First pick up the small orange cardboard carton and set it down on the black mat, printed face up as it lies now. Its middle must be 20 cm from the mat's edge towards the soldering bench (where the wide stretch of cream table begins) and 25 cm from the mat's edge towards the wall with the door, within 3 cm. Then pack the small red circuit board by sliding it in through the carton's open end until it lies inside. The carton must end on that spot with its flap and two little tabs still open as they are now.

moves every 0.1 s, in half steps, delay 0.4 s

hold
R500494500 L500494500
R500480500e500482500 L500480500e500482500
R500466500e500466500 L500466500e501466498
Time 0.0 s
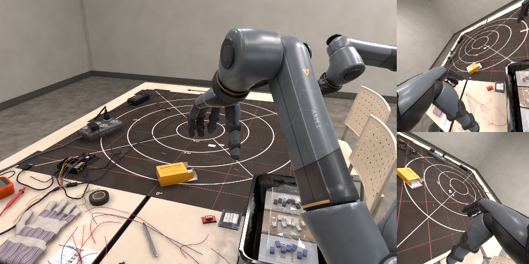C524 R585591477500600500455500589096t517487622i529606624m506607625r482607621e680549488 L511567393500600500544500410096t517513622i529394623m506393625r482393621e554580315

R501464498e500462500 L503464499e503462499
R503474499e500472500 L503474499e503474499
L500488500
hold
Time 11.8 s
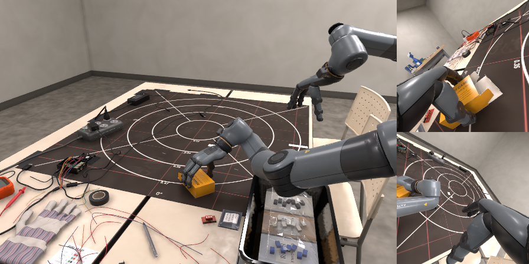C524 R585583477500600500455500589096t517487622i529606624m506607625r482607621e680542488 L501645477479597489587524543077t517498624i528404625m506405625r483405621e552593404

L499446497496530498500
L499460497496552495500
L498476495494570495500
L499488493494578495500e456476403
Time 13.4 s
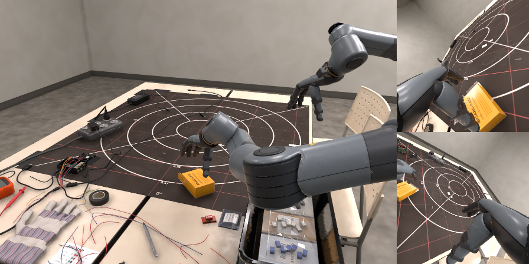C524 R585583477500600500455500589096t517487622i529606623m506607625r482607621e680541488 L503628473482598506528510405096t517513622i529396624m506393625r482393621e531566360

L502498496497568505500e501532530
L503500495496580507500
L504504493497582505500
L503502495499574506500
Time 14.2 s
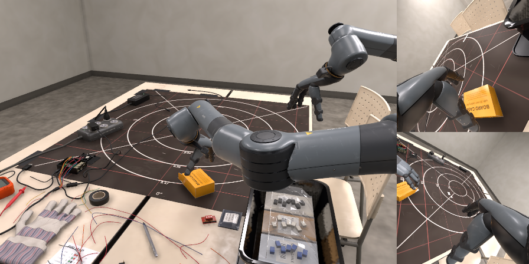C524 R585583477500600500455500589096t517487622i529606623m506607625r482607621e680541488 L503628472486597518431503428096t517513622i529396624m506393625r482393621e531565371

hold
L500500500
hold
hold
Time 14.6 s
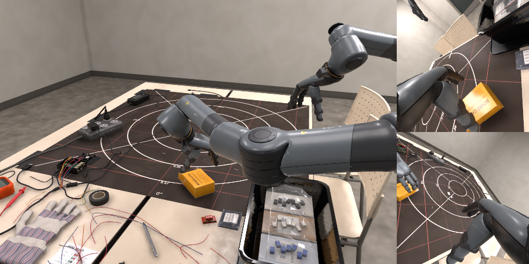C524 R585583477500600500455500589096t517487622i529606624m506607625r482607621e680541488 L503628471490597522411501455096t517513622i529396624m506393625r482393621e532568380

hold
L500512500t500496501i500502501m500504500r500505500
L500526500t500493502i500503501m500501500
L500548500500498500500t500497501i500502501m500501500r500502500
L502562501m500502500r500501500
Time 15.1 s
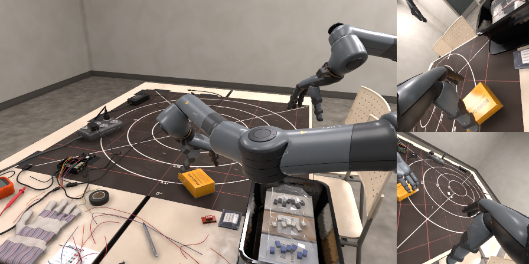C524 R585583477500600500455500589096t517487622i529606624m506607625r482607621e680541488 L503628471490597522410500456096t517513622i529396624m506393625r482393621e532568380

L502562501500498500500e507520513
L502552501
L500532500
L501518498
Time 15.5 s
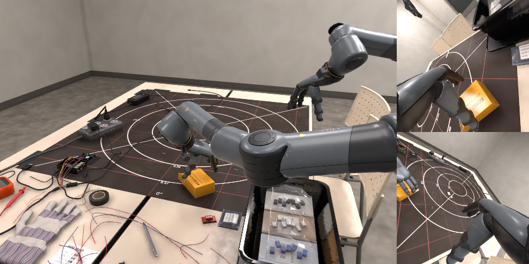C524 R585583477500600500455500589096t517487622i529606624m506607625r482607621e680541488 L503636471489597521411500455094t517508624i529398625m506395625r482397621e533570381

Lr500499500
hold
hold
Lt500493501i500503500m500505500r501506500
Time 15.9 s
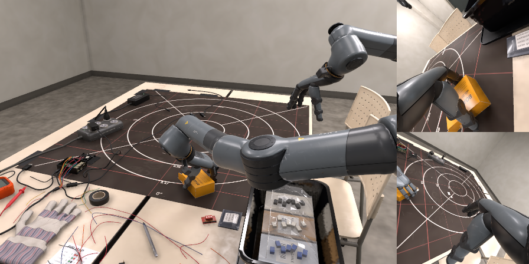C524 R585583477500600500455500589096t517487622i529606624m506607625r482607621e680542488 L503645472489597521411500454094t517509623i528399625m506397625r482398621e534574384

Lt500487501i499509500m500511500r501512500
Lt499488500i499508499m500512500r501512500
Lt499504499i501493498m500512500r501512500
Lt500502500i501493499m500499500r500500501
Lt500495501i500499500m500497500r500498500
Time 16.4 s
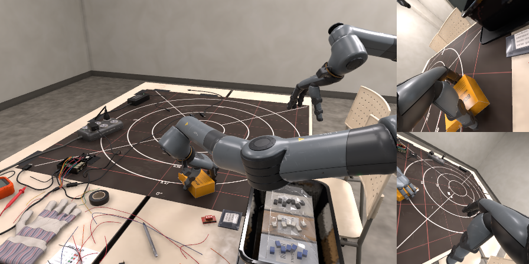C524 R585583477500600500455500589096t517487622i529606624m506607625r482607621e680542488 L503646471489597521411500454082t517502624i528404627m506403625r483404621e534575384

Lt501485501i499508501m500499500r500498500
Lt500486501i500507501m500503500
Lt500490500i500505501m500504500r500502500
Lm500505500
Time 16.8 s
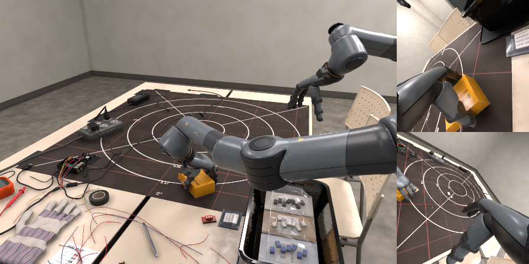C524 R585583477500600500455500589096t517487622i529606624m506607625r482607621e680542488 L503646471489597521411500454080t517502624i528401625m506409625r484410622e534575384

hold
L500496500i500504500r500502500
L500488500r500502500
L505478503500494500500t500491500
L512472506500484500500
L525472513499466502500t500490499m500505499r500502500
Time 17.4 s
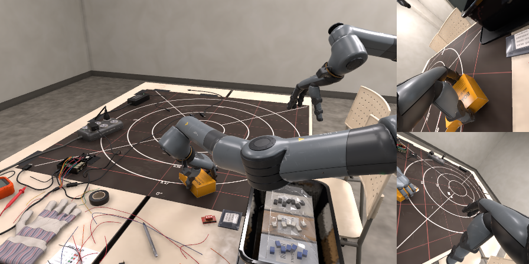C524 R585583477500600500455500589096t517487622i529606624m506607625r482607621e680542488 L503646471489597521411500454070t517495624i528407626m506409625r483409621e534575384

L544474520499446502500
L553482523500438500500
L553490523502440501500t500488500i500505500m500506500r500503500
L549496523502442501500
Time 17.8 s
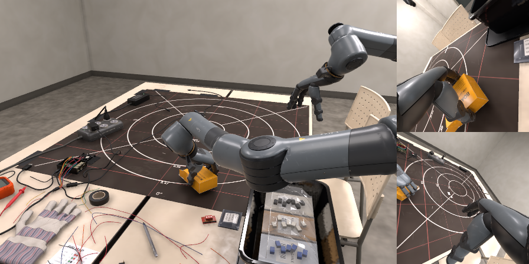C524 R585583477500600500455500589096t517487622i529606624m506607625r482607621e680542488 L505641472487597520416500446069t517494624i528408626m506409625r484409621e533573381

L549500523502444501500e501504485
L551502524502444501500e509542491
L553506523502438501500e517568502
L559512526500428500500e525582522
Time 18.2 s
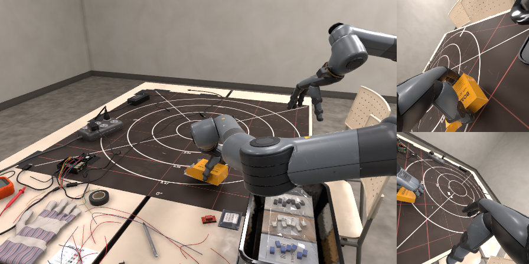C524 R585583477500600500455500589096t517487622i529606623m506607625r482607621e680542488 L516638476479597512447499415069t517494624i528409625m506410624r484410621e531567369

L560512531502422501500e533584542
L557512529503428504500e535572554
L549510523501440503500
L533508515499458502500
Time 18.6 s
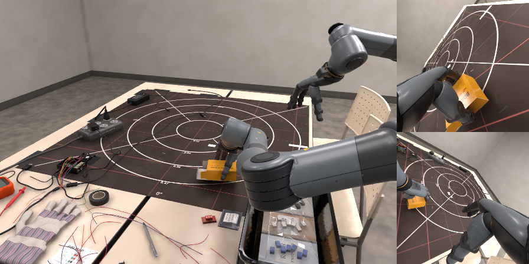C524 R585583477500600500455500589096t517487622i529606624m506607625r482607621e680542488 L529639482477597499497499400068t517495624i528409625m506410625r484410621e534578369

L518504509499474502500
L507502504
hold
hold
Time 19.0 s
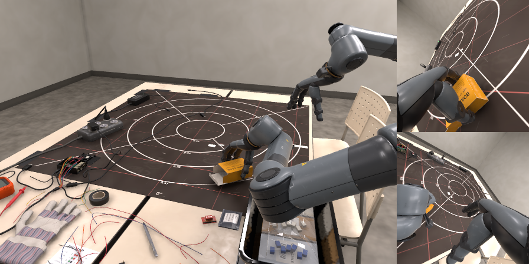C524 R585583477500600500455500589096t517487622i529606624m506607625r482607621e680541488 L539641487479597490540500408068t517495624i528409625m506410625r484410621e541591379

L500510500
L500518500
L501520498
L501518498
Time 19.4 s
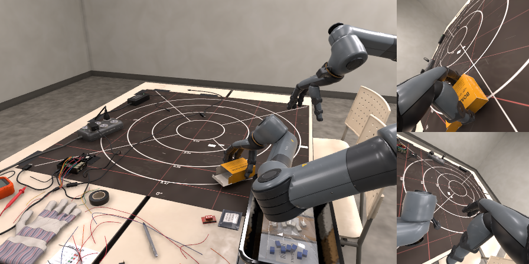C524 R585583477500600500455500589096t517487622i529606624m506607625r482607621e680541488 L540641487479597489544500410068t517495624i528409625m506410625r484410621e542592381

hold
L500504500
hold
hold
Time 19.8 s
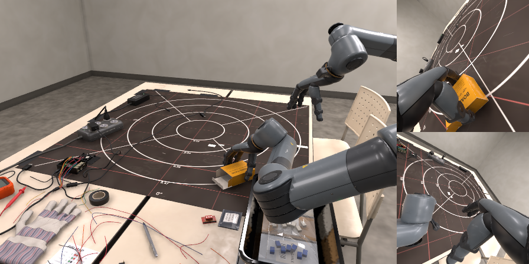C524 R585583477500600500455500589096t517487622i529606624m506607625r482607621e680541488 L540645487479597489544500410068t517495624i528409625m506410625r484410621e542593381

Lt500490500i500502500m500504500r500502500
L500502500t500497500i500501500m500501500r500501500
Lt500501500i500499500m500499500r500499500
L500500500t500501500i500499500m500499500r500498500
L500498500t500501500i500498500m500498500r500498500
L500496500t500502500i500497500m500498500r500497500
L500488500t500507500i501494500m500494500r499493500
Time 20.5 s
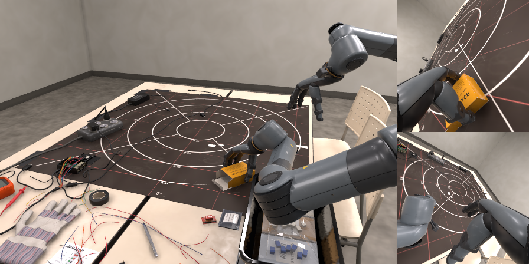C524 R585583477500600500455500589096t517487622i529606624m506607625r482607621e680541488 L540645487478597489544500410070t517496624i528409625m506410625r484410621e543593381

L500478500t500511500i501493500m500489500r499489500
L500458500t500513498i501494499m500487500r499488500
L497440496501504498500i501493498r499491500
L490436484500514496500
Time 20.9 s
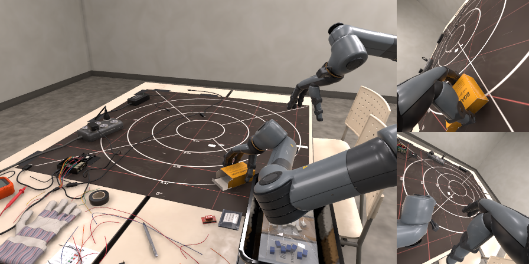C524 R585583477500600500455500589096t517487622i529606623m506607625r482607621e680541488 L540645487479597489544500410075t517498624i528405625m506407625r483407621e543593381

L481442468498528490500r500499500
L463458445497550485500e462432417
L452470428498566479500e463410402
L451482421498570477500
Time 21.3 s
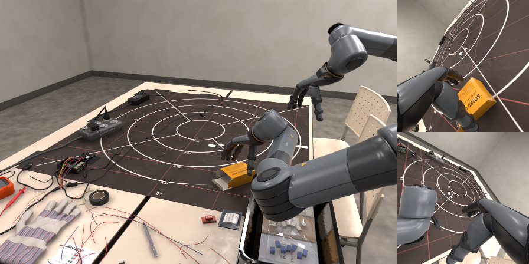C524 R585583477500600500455500589096t517487622i529606623m506607625r482607621e680541488 L540635486479597490542500409096t517512622i529396624m506393625r482393621e541591380

L452488423498570477500
L450496427495568479500
L452502428492568480500
L451510425489570478500
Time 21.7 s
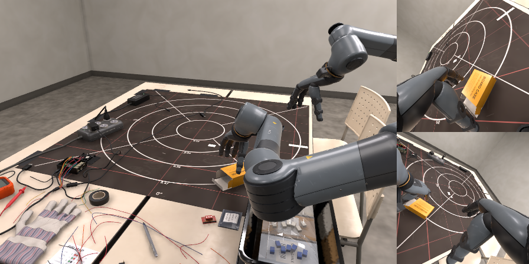C524 R585583477500600500455500589096t517487622i529606624m506607625r482607621e680542488 L532627474488599494503495400096t517512622i529394623m506393625r482393621e533577364

L448516422486574479500
L451522421483576480500
L455524425481570484500
L463520436484560487500
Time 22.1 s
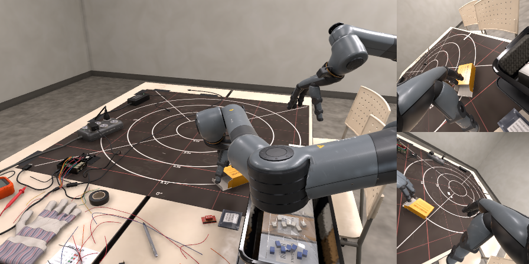C524 R585583477500600500455500589096t517487622i529606624m506607625r482607621e680542488 L520628455500600492447493416096t517512622i529394623m506393625r482393621e532566356

L475514453488542492500
L485508472492524494500
L493506487495510497500
L499502497
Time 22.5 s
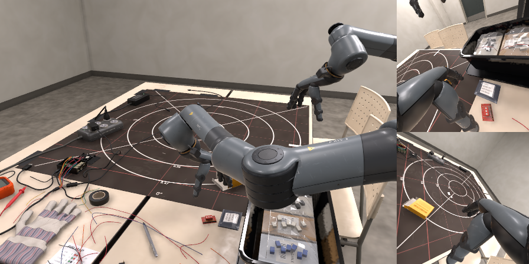C524 R585583477500600500455500589096t517487622i529606624m506607625r482607621e680542488 L511632441505598481414494449096t517512622i529394623m506393625r482393621e532570365

hold
hold
hold
Lm500501500
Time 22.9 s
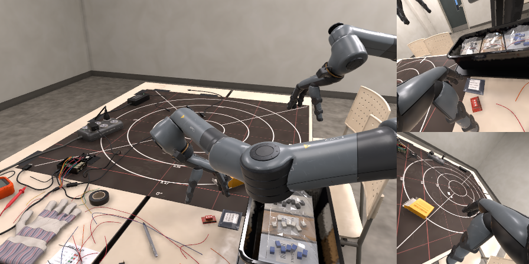C524 R585583477500600500455500589096t517487622i529606624m506607625r482607621e680542488 L508633435505597476407496464096t517512622i529394623m506393625r482393621e532572371

Lm500515500r501508501
Li500501500m500547486r503538497
Lm500554466r505562472
Lm500540455r504552451
Lm500517466r501525456
Lr500505477
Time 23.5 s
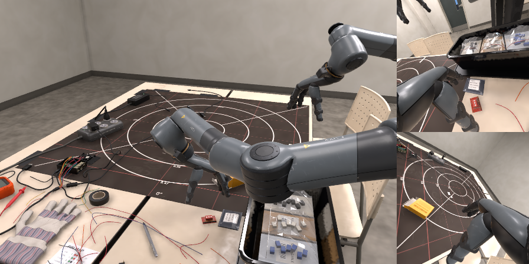C524 R585583477500600500455500589096t517487622i529606624m506607625r482607621e680542488 L508633435505597476407496464096t517512622i529394623m506398625r482395621e532572371

Lr500502492
Lr500500495
Lr500499496
hold
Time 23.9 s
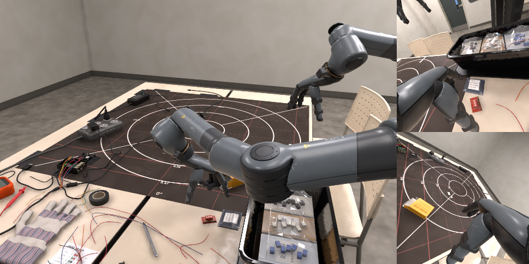C524 R585583477500600500455500589096t517487622i529606624m506607625r482607621e680542488 L508633435505597476407496464071t517513622i529395623m506455580r487460577e532572371

L500502500t500490502i499509502
L500506500500502500500t500485502i498515502
L501514498t500483501i498516501
L502524496t500488500i499512500
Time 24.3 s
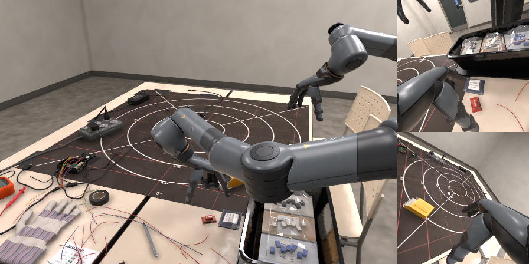C524 R585583477500600500455500589096t517487622i529606623m506607625r482607621e680542488 L508633435505597476407496464070t517512622i529395623m506456575r487460567e532572371

L505532496500502500500t500489500i499511500
L505538496t500487500i499512500
L504538497500502500500t500491500i499511500
L502532496t500492500i499505500
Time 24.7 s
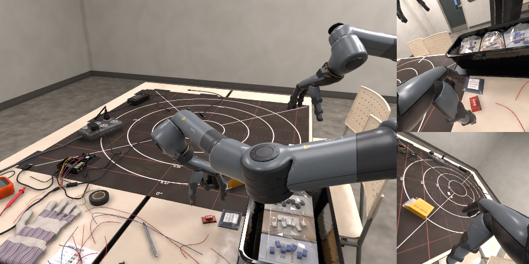C524 R585583477500600500455500589096t517487622i529606624m506607625r482607621e680542488 L508635435505597476407496465046t517496624i527411625m506456575r487460567e532573372

L501526498t500499500i500504500
L501522498t500499500
L501518498t500502500
L501512498t500495499i499506499m500500499r500500499
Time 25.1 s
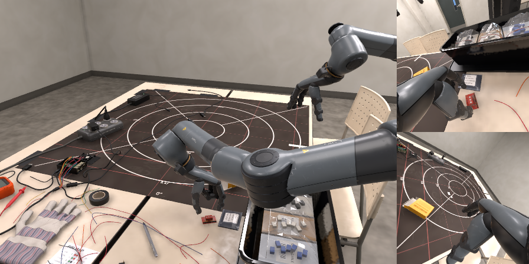C524 R585583477500600500455500589096t517487622i529606624m506607625r482607621e680542488 L509643435505597476406496466026t517483624i526425625m506456575r487460567e533576373

L500508500t500497500i500501500r500501500
L500504500t500498500i500499500r500500501
Lr500500501
hold
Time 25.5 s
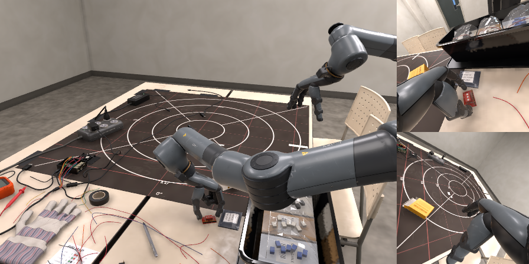C524 R585583477500600500455500589096t517487622i529606624m506607625r482607621e680542488 L509648434504597476406496466024t517482624i526428625m506456575r487460567e534578374

Li500498500
Lt500497500i500503500
Lt500495500i500504500
Lt500495500i500505500
Lt500496500i500505500
Lt500496500i500505500
Lt500496500i500505500
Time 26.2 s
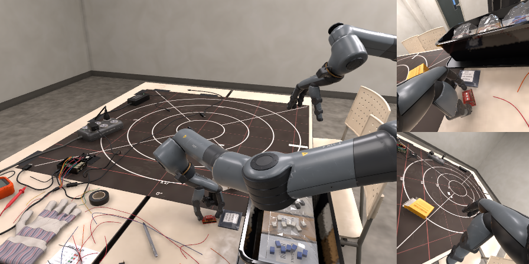C524 R585583477500600500455500589096t517487622i529606624m506607625r482607621e680542488 L509649434504597476406496466018t517478624i526430625m506456575r487460567e534579374

Lt500499500i500503500
Lt501497499i500504499r500500499
Lt501493498i500508497m500500497r500500497
Lt501490497i499510496
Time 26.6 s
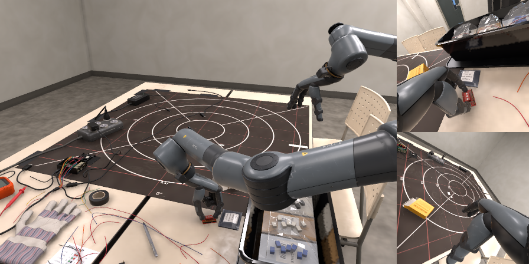C524 R585583477500600500455500589096t517487622i529606623m506607625r482607621e680542488 L509649434504597476406496466011t517473624i525435625m506456575r487460567e534579374

Lm500500497r500500497
Lt501491498i500509497m500500497r500500497
Lt501494499i500506499m500500497r500500497
Lt501496499i500505499m500500497r500500497
L500498500m500500497r500499498
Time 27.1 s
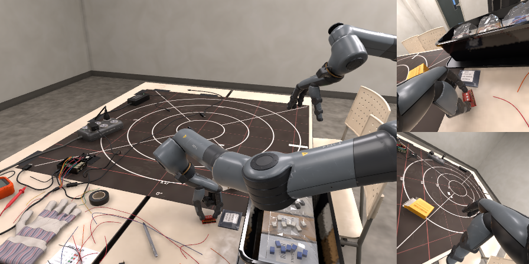C524 R585583477500600500455500589096t517487622i529606624m506607625r482607621e680542488 L509649434504597476406496466011t517474623i525436625m506456572r487460564e534579374

L500494500
L500484500
L502474501
L502468505498494499500
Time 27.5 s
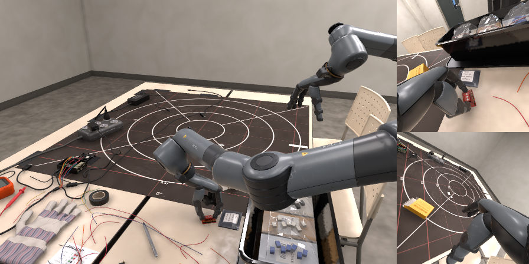C524 R585583477500600500455500589096t517487622i529606624m506607625r482607621e680542488 L509649434504597476406496466011t517474623i525436625m506456568r487459560e534579374

L500468513496482498500
L500472527495466497500
L501478537492450494500e497488501
L501486546490436493500
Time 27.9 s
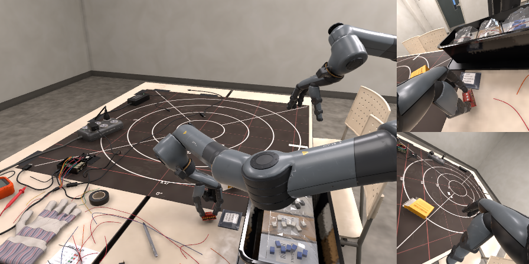C524 R585583477500600500455500589096t517487622i529606624m506607625r482607621e680542488 L509644435505597475407496465011t517474623i525436625m506456567r487459560e533577373

L500490552490430493500t500495499m500500501
L501494550490430493500t500494499i499506498
L502494548491430491500t500493499i499507498m500500499r500499499
L500496547494430490500t501491498i499508497m500499498r500499498
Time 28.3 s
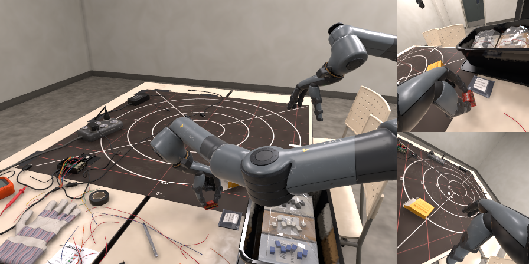C524 R585583477500600500455500589096t517487622i529606624m506607625r482607621e680542488 L510639442517595473425495434011t517474623i525436625m506456567r487459560e533575373

L500498547494432490500t501490498i499509497m500500497r500499498
L500500547497430489500t501489498i499510497m500499498r500499498e500494466
L502502548499426488500e498488461
L502506548500424487500
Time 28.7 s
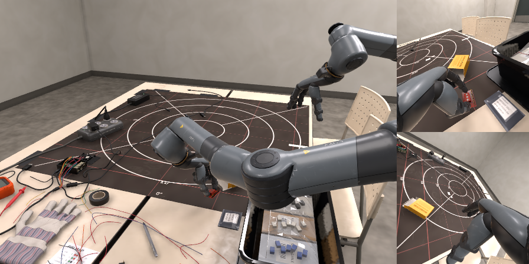C524 R585583477500600500455500589096t517487622i529606624m506607625r482607621e680542488 L511638452534592479462493408011t516474623i525436625m506456567r487458559e533575371

L505506547502426488500m500500499r500500499
L511508544501436489500
L517510538502450492500
L522512532502466496500
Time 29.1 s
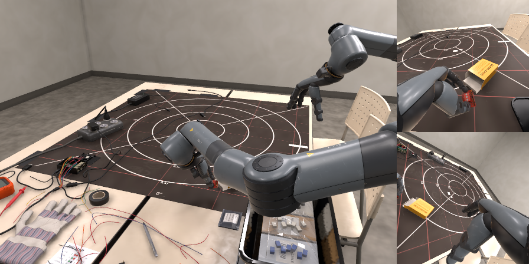C524 R585583477500600500455500589096t517487622i529606624m506607625r482607621e680542488 L511638465550587502520491403011t516473624i525436625m506455564r486457557e533574363

L524514524501478498500
L520512517t502492498i499509498
L515508510t502495499i500506499m500500501r500500501
L509504505t502496499i500504499m500501502r500501502
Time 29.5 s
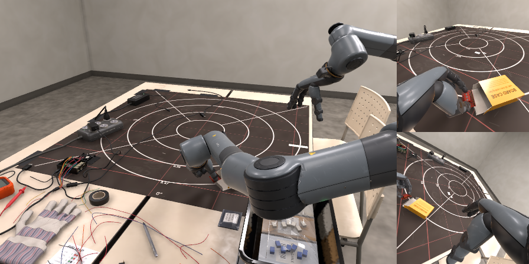C524 R585583477500600500455500589096t517487622i529606624m506607625r482607621e680542488 L514639473551583521553489416011t516473624i525436625m506455563r486457556e532572360

Lt501496499m500501503
Lr500501502
Lm500500502
L501500498
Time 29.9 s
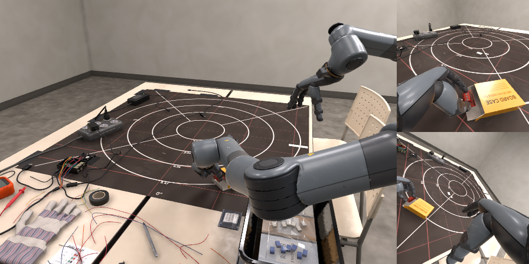C524 R585583477500600500455500589096t517487622i529606624m506607625r482607621e680542488 L518642476550583524558488419011t517473624i525436625m506455564r486457557e533574361

L507504499500496500500
L513510500500494500500
L518516500500496500500
L518518500500496500500
L515520501
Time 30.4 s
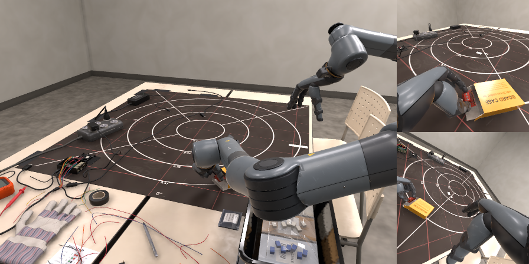C524 R585583477500600500455500589096t517487622i529606624m506607625r482607621e680542488 L518642476550583524558489419011t517473624i525436625m506456567r487458559e533574361

L510518503
L505516503
L504510502
hold
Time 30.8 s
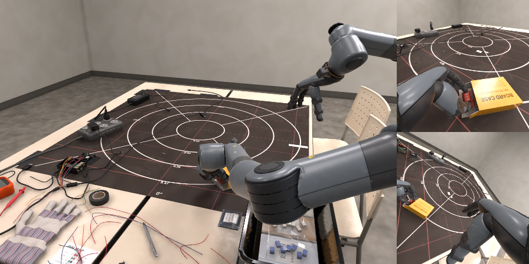C524 R585583477500600500455500589096t517487622i529606624m506607625r482607621e680542488 L522645476549583526561488422011t517473624i525436625m506456567r487458559e533575360

L500502500
hold
hold
Lm500500501r500500501
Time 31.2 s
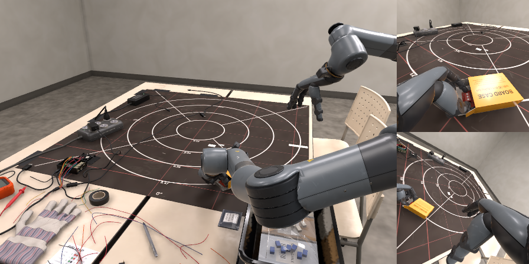C524 R585583477500600500455500589096t517487622i529606623m506607625r482607621e680542488 L523648477549583526561489422011t517473624i525436625m506456567r487458559e534577360

L502500501t501497499i500502499m500500503r500501503
Lt500499500i500499500m500500505r500501505
L501498498t500501500i500498500m500500506r500500506
L499498497i500498500m500500505r500500505
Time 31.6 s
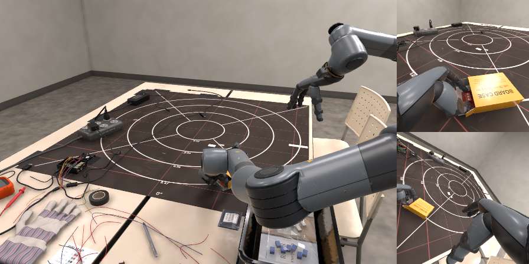C524 R585583477500600500455500589096t517487622i529606624m506607625r482607621e680542488 L523648477549583526561489422011t517473624i525436625m506456567r487458559e534577360

L496496498
L495490497
L491482495
L486476493
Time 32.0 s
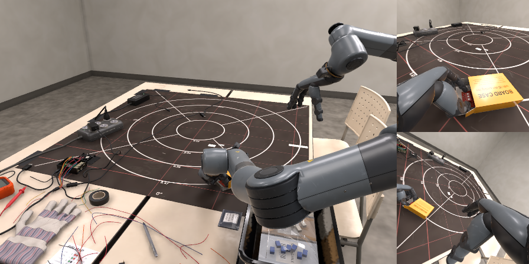C524 R585583477500600500455500589096t517487622i529606624m506607625r482607621e680542488 L523648477549583526561489422011t517473623i525435625m506456572r487459564e534577360

L482470491
L482470491
L487476491
L491486495
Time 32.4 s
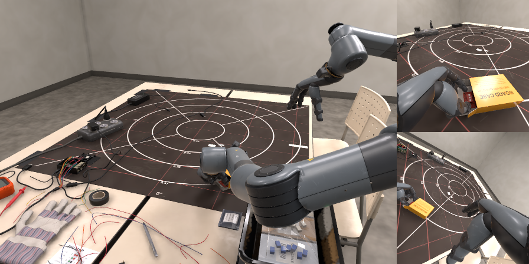C524 R585583477500600500455500589096t517487622i529606624m506607625r482607621e680542488 L522646476549583526561489422013t516474623i525433625m506456575r487459567e533575359

hold
hold
hold
L503498490497502496500t500505500i500495500e496488503
